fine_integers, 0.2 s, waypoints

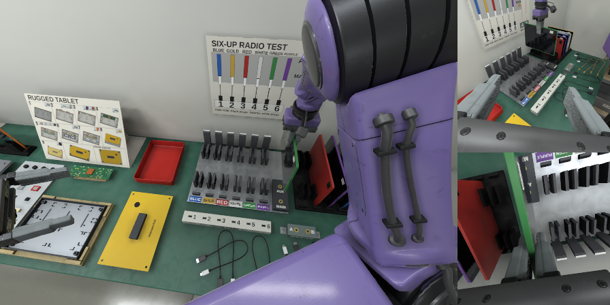R 427 -373 1054, 0 0 -100, 48 88 0, 12. L 384 222 1185, 13 -93 -33, -98 -7 -17, 94. Base. Head -21 52. Camera 121 -26 1526, 57 -22 -79, -36 -93 0
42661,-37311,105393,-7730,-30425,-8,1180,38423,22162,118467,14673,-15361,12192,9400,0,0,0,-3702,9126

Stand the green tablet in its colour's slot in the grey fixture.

46351,-30580,104585,-7745,-30446,-52,0,38355,22125,118483,14673,-15363,12201,9400,8,0,-2,-3702,9126
